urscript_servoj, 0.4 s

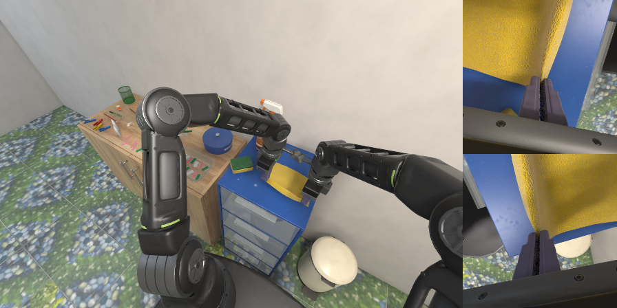R joints -33 38 -8 100 -17 51 -48, 484 -3 66, 1 0 -100, 100 -8 1, 4. L joints 23 33 37 106 -46 60 -56, 501 165 67, 1 0 -100, -100 8 -1, 5. Torso joints 595. Camera 39 42 722, 56 35 -75, 53 -85 0
servoj([-0.5691, 0.6670, -0.1437, 1.7513, -0.2965, 0.8960, -0.8424]) # right
rq_move(246) # right
servoj([0.4028, 0.5702, 0.6486, 1.8562, -0.8110, 1.0464, -0.9711]) # left
rq_move(244) # left
set_torso([0.595])

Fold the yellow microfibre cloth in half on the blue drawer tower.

servoj([-0.5055, 0.7512, -0.1254, 1.4847, -0.2743, 1.0657, -0.9385]) # right
rq_move(255) # right
servoj([0.3194, 0.6805, 0.6390, 1.5809, -0.7931, 1.2052, -1.0507]) # left
rq_move(242) # left
